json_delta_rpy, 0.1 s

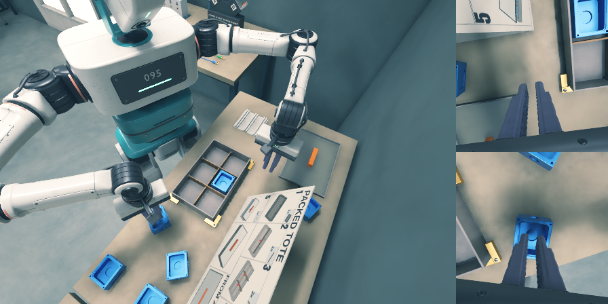R 374 -179 936, 0 0 -100, -11 -99 0, 13. L 461 215 983, 0 0 -100, -92 -39 0, 13. Base. Camera 666 -146 1629, -43 36 -83, 59 80 4

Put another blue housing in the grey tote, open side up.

{"right": {"position": {"x": 0.2, "y": -0.1, "z": -6.0}}}
